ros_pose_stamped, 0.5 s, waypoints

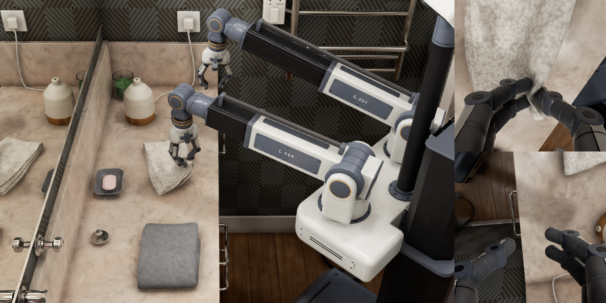R 692 54 193, 8 3 -100, 70 71 8, 34, tips 0 -26 146, 12 25 147, -12 25 147. L 558 318 84, 0 0 -100, -39 -92 0, 0, tips 0 12 146, 12 -5 146, -12 -5 146. Camera -540 1280 1308, 53 -56 -63, -72 -70 1
right_pose: {position: {x: 0.6919, y: 0.0545, z: 0.1933}, orientation: {x: 0.383, y: 0.923, z: 0.028, w: 0.033}}
right_gripper: {position: 0.0339}
right_thumb: {thumb_x: 0.0000, thumb_y: -0.0260, thumb_z: 0.1457}
right_index: {index_x: 0.0115, index_y: 0.0249, index_z: 0.1467}
right_middle: {middle_x: -0.0115, middle_y: 0.0250, middle_z: 0.1466}
left_pose: {position: {x: 0.5575, y: 0.3177, z: 0.0842}, orientation: {x: 0.980, y: -0.197, z: -0.001, w: 0.002}}
left_gripper: {position: 0.0000}
left_thumb: {thumb_x: 0.0000, thumb_y: 0.0117, thumb_z: 0.1457}
left_index: {index_x: 0.0115, index_y: -0.0054, index_z: 0.1457}
left_middle: {middle_x: -0.0115, middle_y: -0.0054, middle_z: 0.1464}

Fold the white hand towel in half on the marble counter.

right_pose: {position: {x: 0.6919, y: 0.0546, z: 0.1933}, orientation: {x: 0.383, y: 0.923, z: 0.028, w: 0.033}}
right_gripper: {position: 0.0342}
right_thumb: {thumb_x: 0.0000, thumb_y: -0.0264, thumb_z: 0.1460}
right_index: {index_x: 0.0115, index_y: 0.0252, index_z: 0.1468}
right_middle: {middle_x: -0.0115, middle_y: 0.0247, middle_z: 0.1467}
left_pose: {position: {x: 0.5634, y: 0.3318, z: 0.0918}, orientation: {x: 0.962, y: -0.195, z: -0.037, w: 0.187}}
left_thumb: {thumb_x: 0.0000, thumb_y: -0.0203, thumb_z: 0.1253}
left_index: {index_x: 0.0115, index_y: 0.0184, index_z: 0.1320}
left_middle: {middle_x: -0.0115, middle_y: 0.0200, middle_z: 0.1314}
